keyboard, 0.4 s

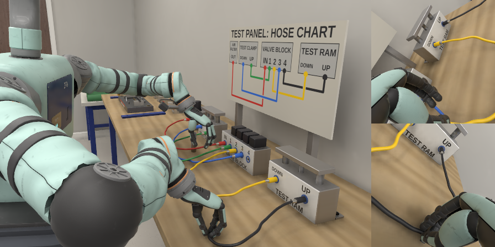R 49 398 558, 4 100 -1, 100 -4 -8, 0, tips 12 33 104, 21 44 106, 5 46 106. L 47 316 879, 0 100 0, -95 0 32, 21, tips 13 -23 104, 20 -56 106, 5 -56 106. Base. Camera 411, 0 27 96, 100 0 0

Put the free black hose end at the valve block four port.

R> d19 w2 e8
